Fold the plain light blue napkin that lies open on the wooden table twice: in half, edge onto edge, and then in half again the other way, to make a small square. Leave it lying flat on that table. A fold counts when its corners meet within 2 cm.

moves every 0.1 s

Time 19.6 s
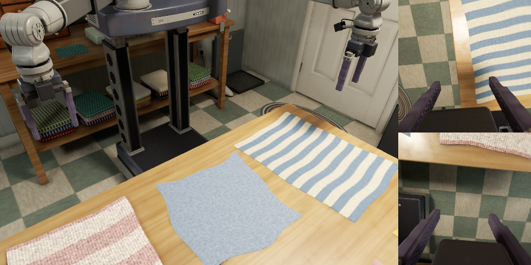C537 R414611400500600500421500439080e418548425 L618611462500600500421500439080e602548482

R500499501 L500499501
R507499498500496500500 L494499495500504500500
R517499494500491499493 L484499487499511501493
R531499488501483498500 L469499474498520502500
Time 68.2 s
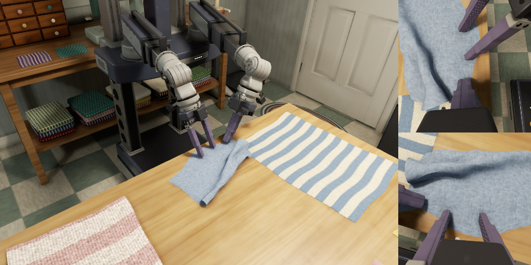C537 R508652431534589470435500424047e477597472 L524651442464587467433500574000e539597487

L505499496
L508499492
L510499490
L510499489
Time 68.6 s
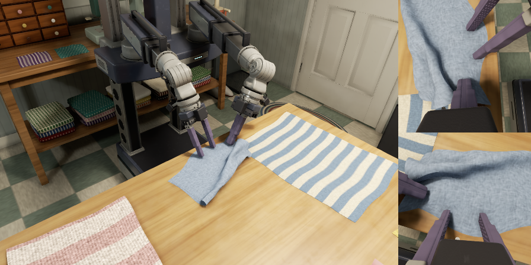C537 R508652431534589470435500424047e477597472 L527651439464587467433500574000e542597484

L510499490
L511499490
L511499490
L509500491
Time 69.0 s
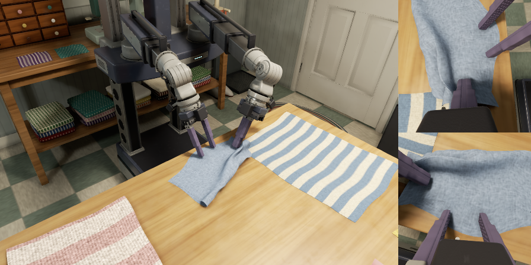C537 R508652431534589470435500424047e477597472 L531651435464587467433500574000e546597480

L506499493
hold
L501499499
hold
hold
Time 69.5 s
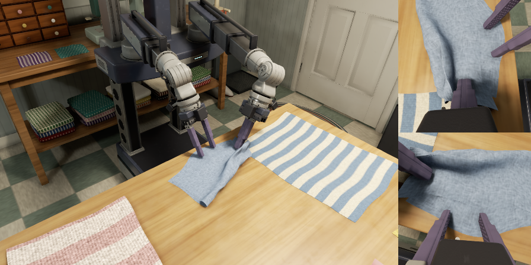C537 R508652431534589470435500424047e477597472 L532651434464587467433500574000e547597478

L500491502494500505500
L500481503489500511512
L503473501486500514500
L505472496486500514540
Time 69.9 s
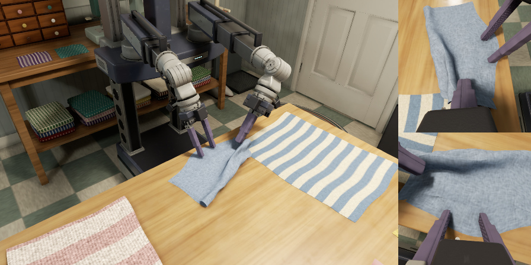C537 R508652431534589470435500424047e477597472 L532644434452576456433501574000e552597484

L506480492491500510540
L507489489495500505540
L507496489499500502535
L506499491500500500500
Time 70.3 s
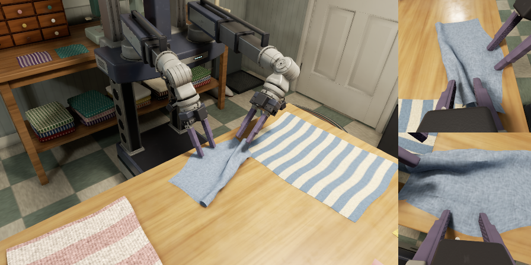C537 R508652431534589470435500424047e477597472 L535640431447570451433501574028e558597484

L503502495501500499500
L501505498502500497500
L500512500506500494500
L500518501509499491500
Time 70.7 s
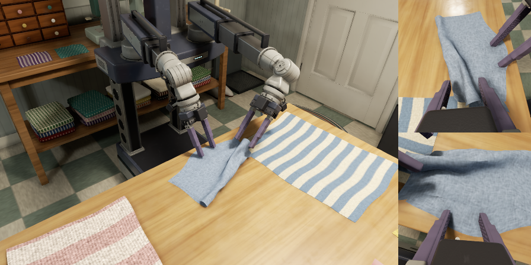C537 R508652431534589470435500424047e477597472 L535644429451575455433500574045e557597481

L500520500510500489500
L500517500509500490500
L500510500506500494500
hold
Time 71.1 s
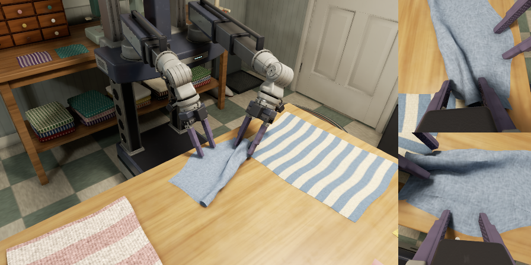C537 R508652431534589470435500424047e477597472 L535649429460584463433500574045e552597476

hold
hold
L500499500500500500484
L500499500500500500468
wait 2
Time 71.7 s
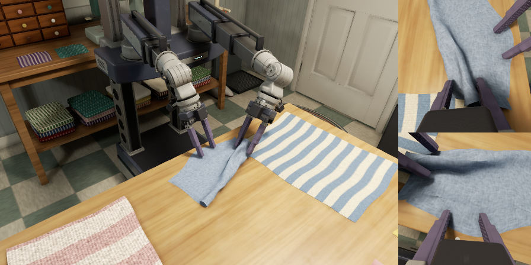C537 R508652431534589470435500424047e477597472 L535649429460584463433500574034e552597476

hold
hold
hold
L500500500500500500497
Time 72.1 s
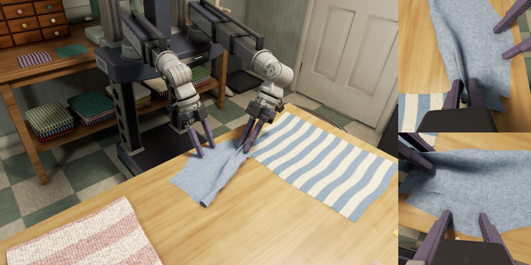C537 R508652431534589470435500424047e477597472 L535649429460584463433500574014e552597476

hold
L500499500500500500495
L501499500500500500495
hold
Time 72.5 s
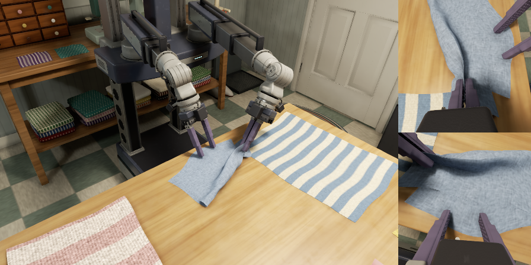C537 R508652431534589470435500424047e477597472 L535649429460584463433500574003e552597476

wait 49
L499499500
L497499500
L496499499
L495499497
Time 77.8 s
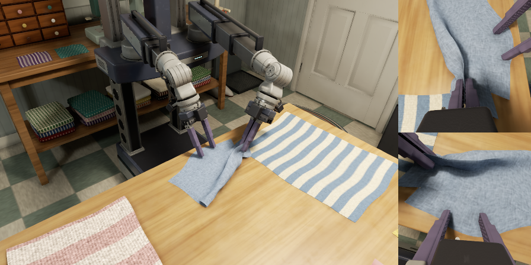C537 R508652431534589470435500424047e477597472 L534649429460584463433500574003e551597476

L495499496
L496499496
L497499497
hold
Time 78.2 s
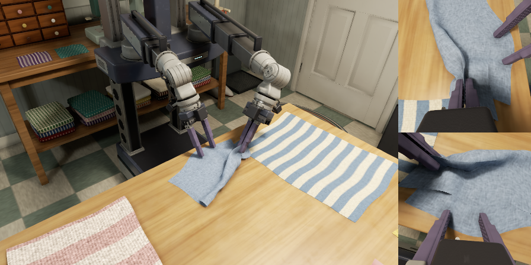C537 R508652431534589470435500424047e477597472 L533649428460584463433500574003e550597474

hold
hold
L500500501500496500500
L500501502501492499500
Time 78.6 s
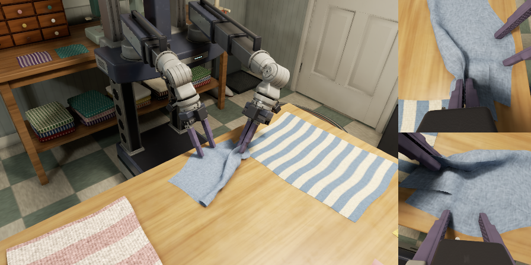C537 R508652431534589470435500424047e477597472 L533649428461584463431500573003e549597475

L500501503501487499500
L500501503501483499500
L500500504501481500500
L501500504500481500500
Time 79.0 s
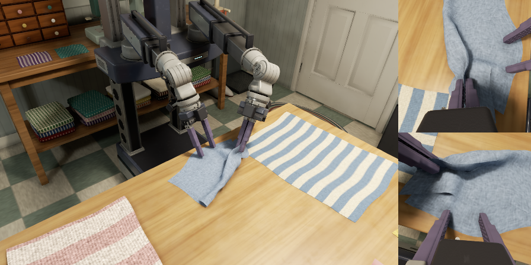C537 R508652431534589470435500424047e477597472 L533650429470585457418500557003e544597480

L501499503500484500500
L500499502500488500500
L500499501500494500500
hold
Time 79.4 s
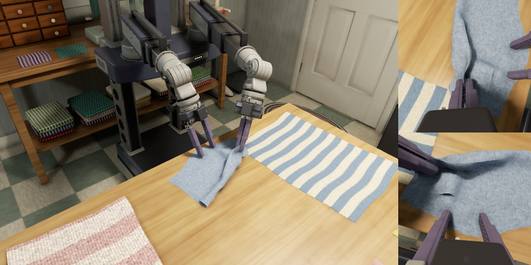C537 R508652431534589470435500424047e477597472 L533650430478585452409500542003e540597484

hold
hold
R500497501498500498500 L500499500502501504500
R500493501496500496490 L500499500504502509500
R503489501494499493500 L501499500509504513500
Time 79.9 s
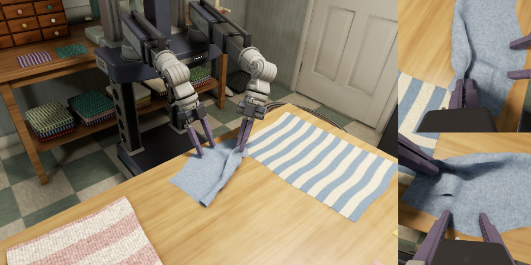C537 R508652431537587468435500424047e475597474 L533650430473585455410494543003e543597482

R508487503494498491466 L500499501512505515500
R517488509495496492500 L500499500514506514500
R526491514496494495473 L500498500513505511500
R532495517497493498500 L500498500509504507500
